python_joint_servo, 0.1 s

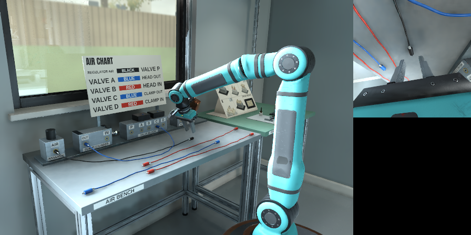R joints -2 -4 117 -25 71 103, 584 -70 61, -1 -40 -91, 100 -3 0, 36. Camera -278 1014 483, 64 -73 -25, -75 -66 1
arm.servo_j([-0.038, -0.075, 2.040, -0.440, 1.239, 1.800])
arm.gripper.move(0.036)

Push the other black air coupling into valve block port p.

arm.servo_j([-0.034, -0.066, 2.066, -0.446, 1.207, 1.812])
arm.gripper.move(0.028)
